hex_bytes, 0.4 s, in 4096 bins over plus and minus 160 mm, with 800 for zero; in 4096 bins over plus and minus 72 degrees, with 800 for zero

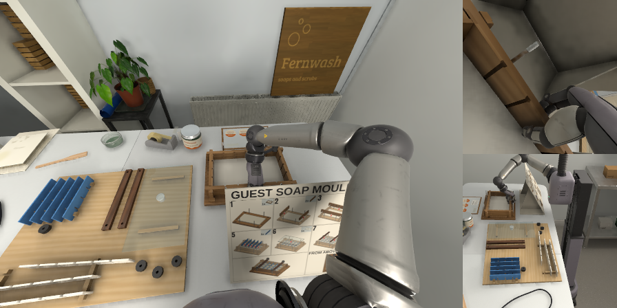R 80 518 284, -13 99 -1, 9 1 -100, 14, tips 13 25 105, 21 51 105, 5 52 105, -9 36 47. Base. Head -6 49. Camera 564, 0 75 66, 100 0 0

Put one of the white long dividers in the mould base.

71E7D64F37FE8167D79E77F27B87F57F38647FF7FF8557FF8007EC846800800800800800
